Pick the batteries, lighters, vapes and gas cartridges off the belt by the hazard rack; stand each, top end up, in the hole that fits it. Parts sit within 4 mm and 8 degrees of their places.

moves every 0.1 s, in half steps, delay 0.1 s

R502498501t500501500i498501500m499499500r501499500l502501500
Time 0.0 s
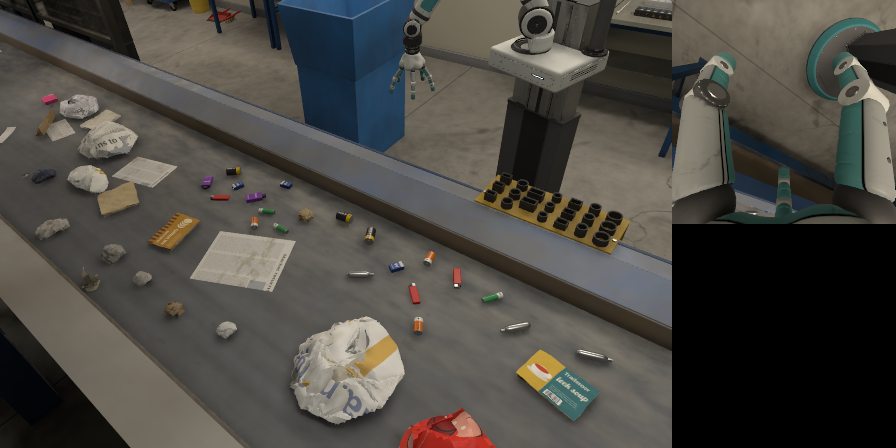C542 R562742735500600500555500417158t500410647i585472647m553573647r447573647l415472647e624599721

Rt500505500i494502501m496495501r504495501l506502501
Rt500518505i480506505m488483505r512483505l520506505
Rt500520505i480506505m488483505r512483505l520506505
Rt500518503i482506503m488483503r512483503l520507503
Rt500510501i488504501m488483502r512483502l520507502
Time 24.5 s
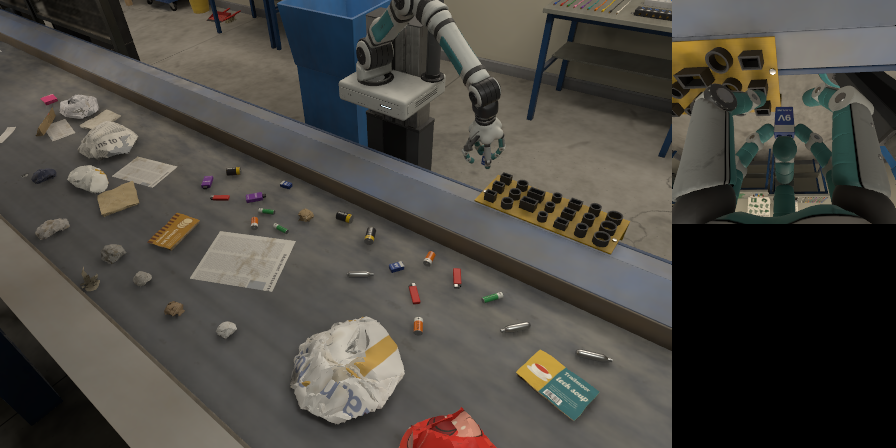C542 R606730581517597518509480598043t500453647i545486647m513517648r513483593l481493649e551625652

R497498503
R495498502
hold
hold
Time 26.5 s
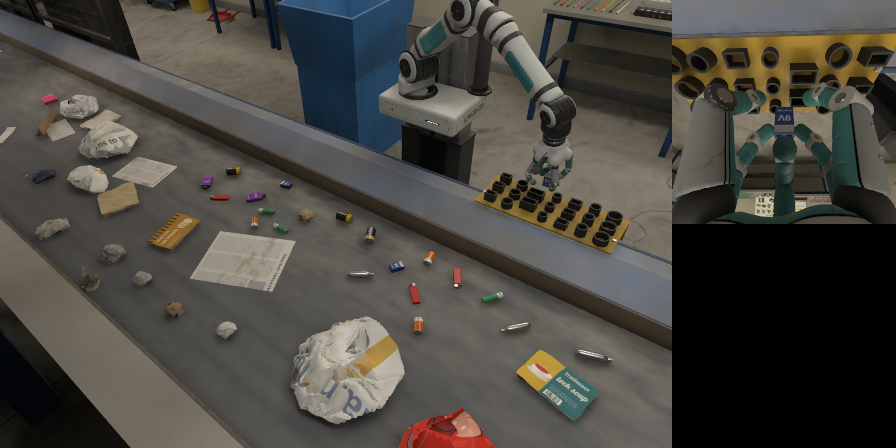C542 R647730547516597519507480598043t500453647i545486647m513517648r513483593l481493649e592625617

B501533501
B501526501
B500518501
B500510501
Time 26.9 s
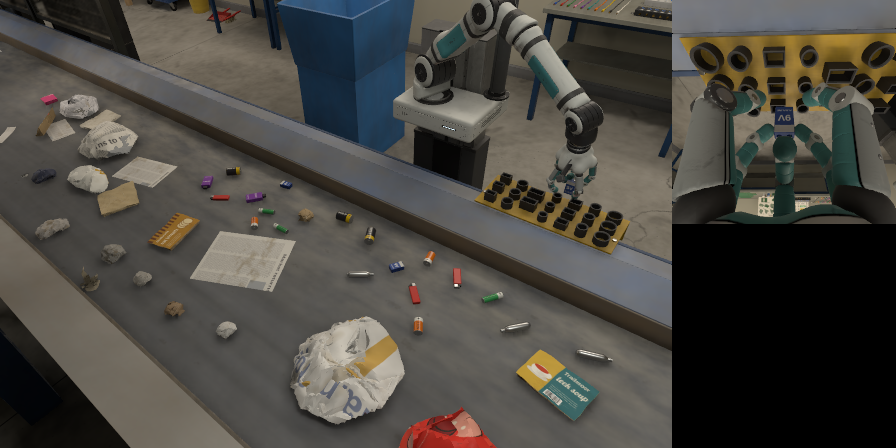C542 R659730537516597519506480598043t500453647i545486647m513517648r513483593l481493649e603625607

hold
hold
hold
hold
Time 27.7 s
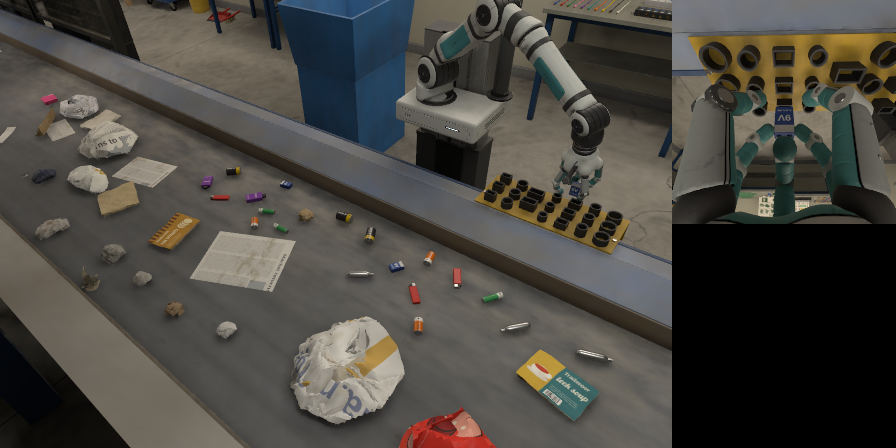C542 R661730536516597519506480598041t500457647i543486647m513517648r513483593l481494649e605625605

Ri490504499
Ri492503499
hold
hold
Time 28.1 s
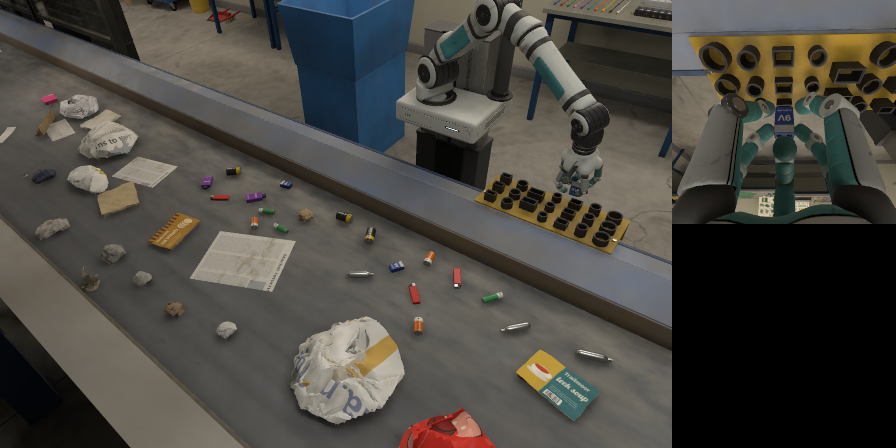C542 R660729536516597519506480598033t500469647i531490647m513517648r513483593l481494649e605625605

hold
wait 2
R501522503503500497500
R501546503507500494500
R499558502507500494500
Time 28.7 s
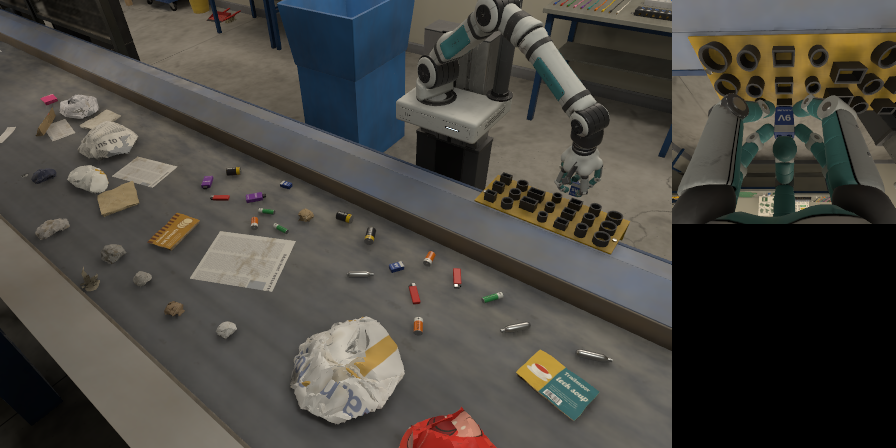C542 R661730536517597519506480598033t500469647i529491647m513517648r513483593l481494649e605626604

R499552502
R498538504501500498500
R500524504
hold
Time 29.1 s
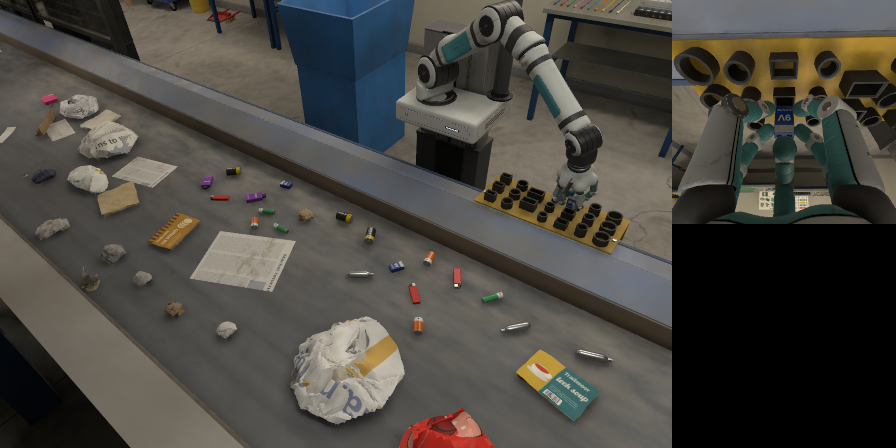C542 R661743536519595523505475597033t500469647i529491647m513517648r513483593l481493649e607631600

hold
hold
R498498504
hold
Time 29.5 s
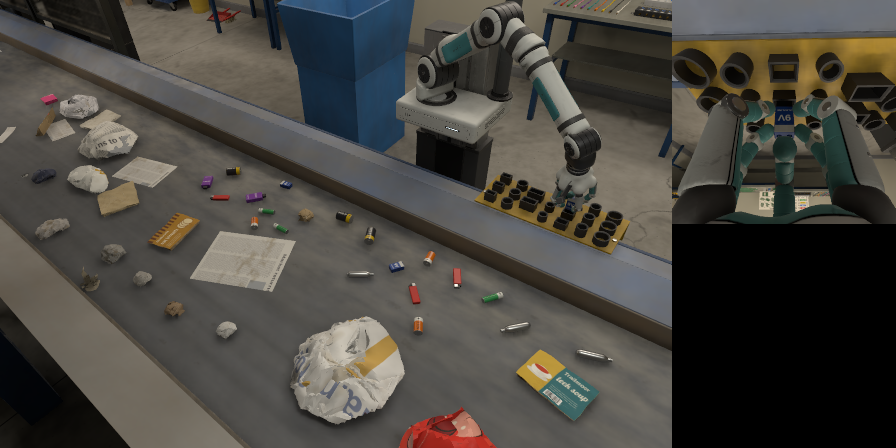C542 R661744536520595523505475597033t500469647i529491647m513517648r513483593l481493649e607632599

hold
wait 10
R501504503501498498500
R501508503502498496500
R499508502
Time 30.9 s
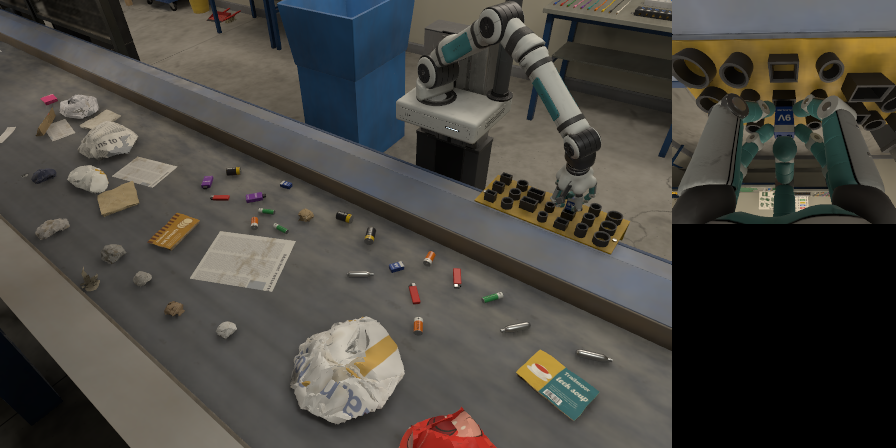C542 R661745536520595523505475597033t500469647i529491647m513517648r513483593l481493649e607632599

R497504501
R498506504
R498512504
R498522504
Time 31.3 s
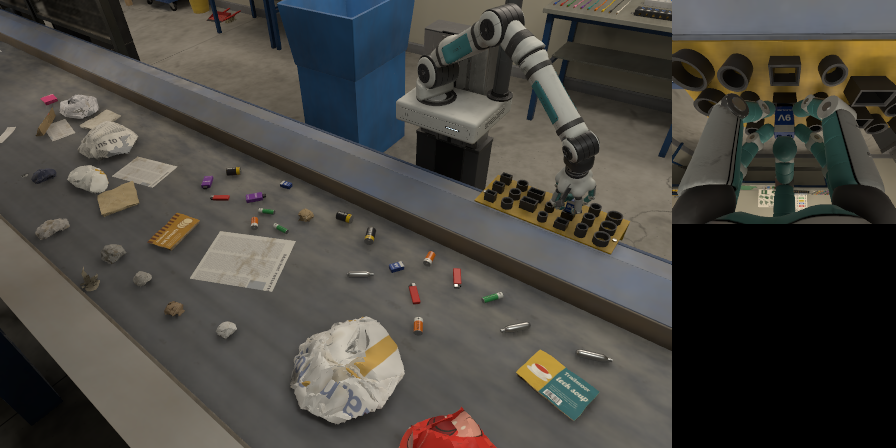C542 R661746536521595524504475597033t500469647i529491647m513517648r513483593l481493649e607633598

R499526502
R499520502
R499510502500500500500
hold
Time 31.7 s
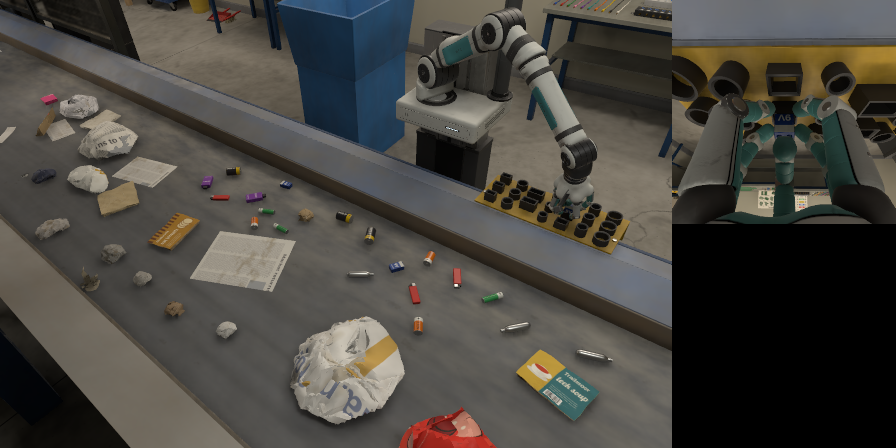C542 R661752536521595524504475597033t500469647i529491647m513517648r513483593l481493649e608635597

hold
hold
Rm502503500l493498500
Rm503505500l494498500
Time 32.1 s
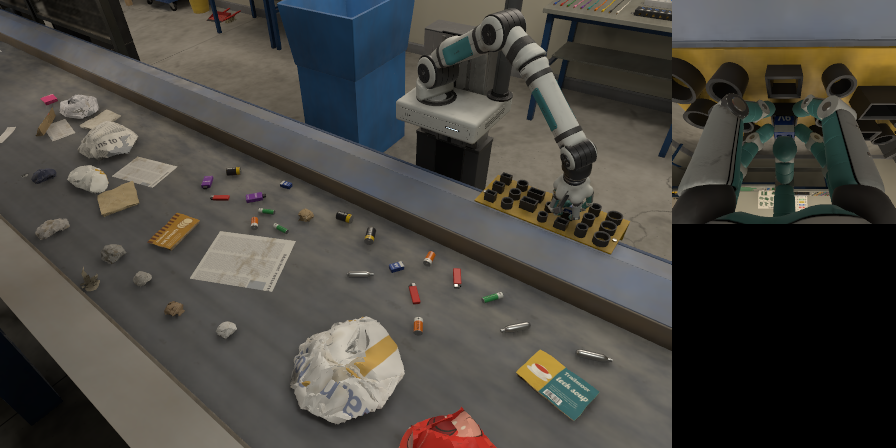C542 R661752536521595524504474597033t500469647i529491647m513517648r513483593l480493649e608636596

Rl494498500
Rm501502500
Rm500500499l500500499
Rm500500499
Rl501500499
Rl500500499
hold
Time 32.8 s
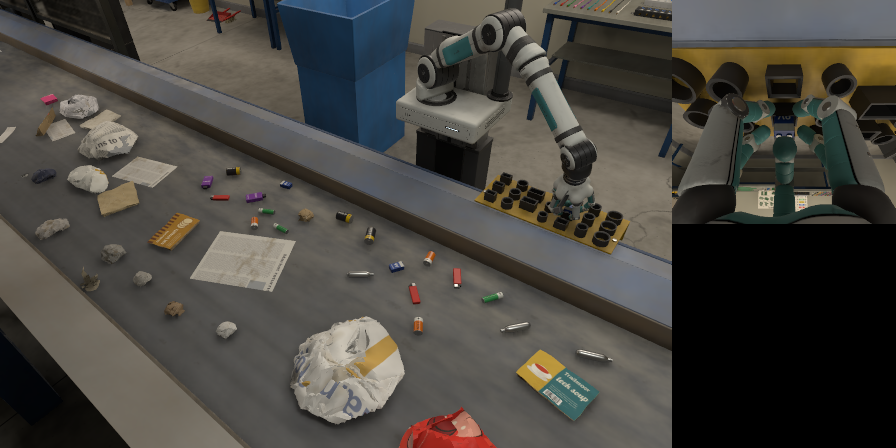C542 R661752536521595524504474597036t500469647i529491647m515521647r513483593l475492647e608636596

hold
R499474502
R498452504
R494444504500502500500
R487452505499504502500
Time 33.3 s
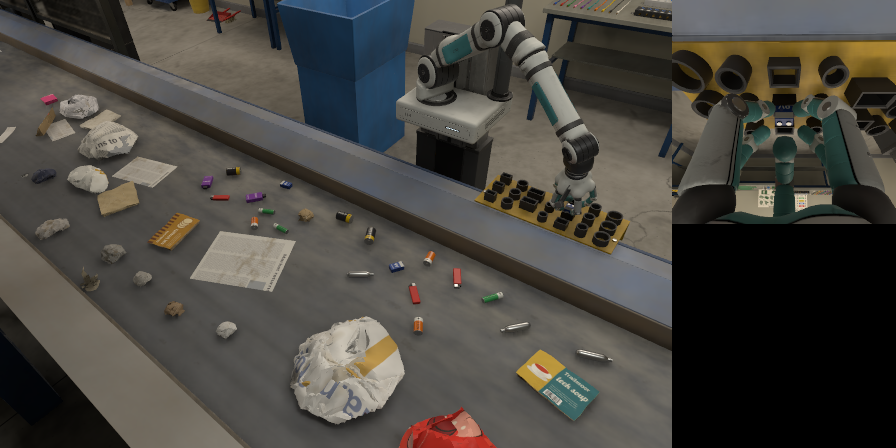C542 R661747536521595524504475597036t500469647i529491647m516521647r513483593l475492647e607633598

R469466506497506503500
R448480507497510503500
R416494510495520506500
R390506516491526509500
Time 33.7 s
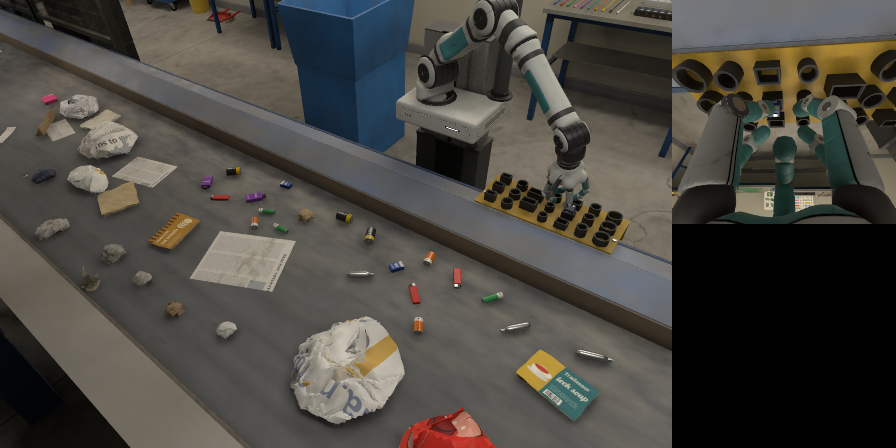C542 R652740537520596521512477597036t500469647i529491647m516521647r513483593l475492647e603627602

R376512521490528513500
R374516522490530513500
R376518523491530516500
R377518525491528516500
